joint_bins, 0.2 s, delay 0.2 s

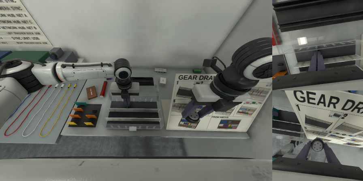R joints 92 65 -83 139 97 -95 74, 299 -234 156, 0 0 -100, 0 -100 0, 56. L joints 80 22 -93 100 80 -85 78, 417 51 38, 0 0 -100, -1 -100 0, 2. Torso joints 392. Base. Head 0 52. Camera 144 0 515, 62 0 -79, 0 -100 0

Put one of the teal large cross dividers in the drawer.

128 128 128 128 128 128 128 98 129 128 127 128 129 129 128 25 128 128 128 128 128 128
